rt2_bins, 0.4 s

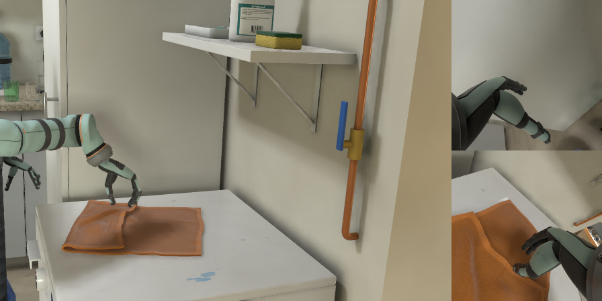R 437 -402 921, -1 0 -100, 95 -32 -1, 30, tips 13 18 104, 18 60 105, 4 60 105. L 235 239 763, 0 0 -100, -100 0 0, 81, tips 13 10 103, 18 -89 104, 3 -89 105. Camera 156 -1658 1390, 39 89 -25, 92 -39 6

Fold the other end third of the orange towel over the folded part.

0 202 143 138 129 132 137 162 128 128 128 128 128 128 128 128 128 129 128 128 128 128 128 0 128 128 128 128 128 128 128 128 128
